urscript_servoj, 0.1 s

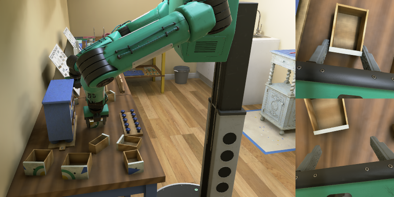R joints 58 37 -83 80 53 -78 -66, 642 -294 73, 10 -23 -97, -91 -41 0, 107. L joints 69 17 -119 88 -120 27 12, 508 -47 22, 11 -48 -87, -98 -22 0, 67. Torso joints 855. Base. Camera 343 1092 625, -7 -92 -39, -100 7 1
servoj([1.0123, 0.6522, -1.4532, 1.3911, 0.9176, -1.3695, -1.1579]) # right
rq_move(7) # right
servoj([1.2068, 0.3024, -2.0812, 1.5419, -2.0994, 0.4630, 0.2066]) # left
rq_move(99) # left
set_torso([0.855])
set_base([0.000, 0.000, 0.0000])

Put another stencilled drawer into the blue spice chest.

rq_move(135) # left
set_base([0.000, 0.000, 0.0001])
